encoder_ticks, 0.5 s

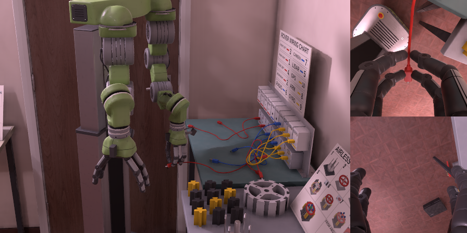R joints 63 5 83 29 109 160 43, 297 -618 265, 0 0 -100, 100 7 0, 126, tips 18 -74 147, 18 74 147, -18 74 147, -18 -74 147. L joints -55 -31 58 78 50 -131 -120, 263 -77 64, -2 -3 -100, 73 -69 1, 2, tips 19 9 147, 18 -9 147, -18 -12 147, -18 12 147. Torso joints 803. Base. Camera 847 -1629 918, -33 87 -37, 93 36 1
2762,2100,2996,2379,3293,3868,2534,126,18,-74,147,18,74,147,-18,74,147,-18,-74,147,1424,1691,2709,2938,2613,556,677,2,19,9,147,18,-9,147,-18,-12,147,-18,12,147,803,0,0,2048

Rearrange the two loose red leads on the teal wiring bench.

2762,2101,2993,2380,3294,3867,2534,126,18,-74,147,18,74,147,-18,74,147,-18,-74,147,1414,1546,2668,3095,2588,589,520,2,19,9,147,18,-9,147,-18,24,124,-18,-24,124,803,0,0,2048
